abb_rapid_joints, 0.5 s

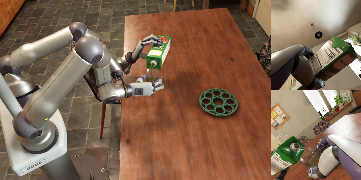R joints -9 45 130 19 -75 58, 597 -183 891, 80 53 -29, 55 -84 0, 55, tips 16 12 137, 25 83 138, 6 84 138, -11 28 71. L joints -17 74 87 -25 -96 -3, 701 -82 959, 78 -63 -2, -8 -6 -99, 62, tips 16 -8 137, 26 -87 138, 6 -88 137, -15 -88 134. Camera 128 -947 1697, 31 65 -70, 86 -50 -8
T_ROB_R: MoveAbsJ [-9.5,45.2,130.3,19.0,-74.8,57.8], vmax, fine, tool0;
T_ROB_R: g_MoveTo 54.6;
T_ROB_R: Set_thumb [15.9,12.4,136.7];
T_ROB_R: Set_index [25.4,83.4,137.8];
T_ROB_R: Set_middle [5.5,83.5,138.2];
T_ROB_R: Set_ring [-11.0,28.0,70.8];
T_ROB_L: MoveAbsJ [-16.9,74.2,87.0,-24.7,-95.8,-2.5], vmax, fine, tool0;
T_ROB_L: g_MoveTo 62.3;
T_ROB_L: Set_thumb [16.1,-8.4,136.8];
T_ROB_L: Set_index [25.7,-86.8,137.7];
T_ROB_L: Set_middle [5.5,-87.6,137.3];
T_ROB_L: Set_ring [-15.1,-87.9,134.0];

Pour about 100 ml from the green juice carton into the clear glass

T_ROB_R: MoveAbsJ [-9.5,45.1,130.4,19.1,-74.8,57.8], vmax, fine, tool0;
T_ROB_R: g_MoveTo 39.8;
T_ROB_R: Set_thumb [19.3,45.4,130.6];
T_ROB_R: Set_index [24.5,66.6,134.8];
T_ROB_R: Set_middle [5.5,65.2,132.6];
T_ROB_R: Set_ring [-10.9,27.7,71.5];
T_ROB_L: MoveAbsJ [-20.3,74.0,90.2,-16.6,-96.8,2.6], vmax, fine, tool0;
T_ROB_L: g_MoveTo 47.4;
T_ROB_L: Set_thumb [18.6,-47.5,129.6];
T_ROB_L: Set_index [23.8,-69.2,134.7];
T_ROB_L: Set_middle [5.5,-79.0,135.4];
T_ROB_L: Set_ring [-15.2,-84.1,133.7];
